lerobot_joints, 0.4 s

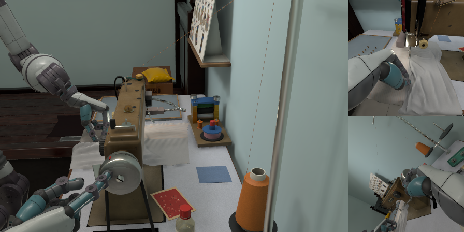R joints 16 17 41 74 101 -98 3, 518 -464 168, -2 100 6, 100 2 0, 0, tips 44 96 117, 40 143 147, 7 50 81. L joints 12 31 -50 121 -11 -71 101, 459 6 19, 18 -47 -87, -87 -49 9, 0, tips 23 -46 153, 25 -67 154, 9 -54 91. Torso joints 558. Base. Camera 750 -985 547, -3 91 -41, 100 2 -2
{"right_j1.pos": 15.9, "right_j2.pos": 17.2, "right_j3.pos": 41.5, "right_j4.pos": 74.0, "right_j5.pos": 101.1, "right_j6.pos": -97.6, "right_j7.pos": 2.8, "right_grip.pos": 0, "right_thumb_x.pos": 43.9, "right_thumb_y.pos": 95.5, "right_thumb_z.pos": 116.9, "right_index_x.pos": 39.6, "right_index_y.pos": 143.2, "right_index_z.pos": 146.7, "right_middle_x.pos": 7.1, "right_middle_y.pos": 50.1, "right_middle_z.pos": 80.6, "left_j1.pos": 12.0, "left_j2.pos": 30.5, "left_j3.pos": -50.0, "left_j4.pos": 120.7, "left_j5.pos": -11.2, "left_j6.pos": -70.9, "left_j7.pos": 100.8, "left_grip.pos": 0, "left_thumb_x.pos": 22.9, "left_thumb_y.pos": -45.7, "left_thumb_z.pos": 153.2, "left_index_x.pos": 24.8, "left_index_y.pos": -67.4, "left_index_z.pos": 153.8, "left_middle_x.pos": 8.7, "left_middle_y.pos": -54.1, "left_middle_z.pos": 91.0, "t1.pos": 558.0, "forward.pos": 0.0, "left.pos": 0.0, "turn_left.pos": 0.0}

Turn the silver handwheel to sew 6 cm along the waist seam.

{"right_j1.pos": 21.6, "right_j2.pos": 19.1, "right_j3.pos": 36.8, "right_j4.pos": 61.3, "right_j5.pos": 98.9, "right_j6.pos": -99.4, "right_j7.pos": -5.4, "right_grip.pos": 0, "right_thumb_x.pos": 43.9, "right_thumb_y.pos": 95.5, "right_thumb_z.pos": 116.8, "right_index_x.pos": 39.3, "right_index_y.pos": 117.8, "right_index_z.pos": 154.0, "right_middle_x.pos": 7.1, "right_middle_y.pos": 50.2, "right_middle_z.pos": 80.6, "left_j1.pos": 12.0, "left_j2.pos": 30.7, "left_j3.pos": -49.9, "left_j4.pos": 120.5, "left_j5.pos": -11.1, "left_j6.pos": -70.7, "left_j7.pos": 100.8, "left_grip.pos": 0, "left_thumb_x.pos": 21.4, "left_thumb_y.pos": -45.8, "left_thumb_z.pos": 152.9, "left_index_x.pos": 24.1, "left_index_y.pos": -70.0, "left_index_z.pos": 154.6, "left_middle_x.pos": 8.7, "left_middle_y.pos": -54.1, "left_middle_z.pos": 91.1, "t1.pos": 557.2, "forward.pos": -0.3, "left.pos": -0.2, "turn_left.pos": -0.1}
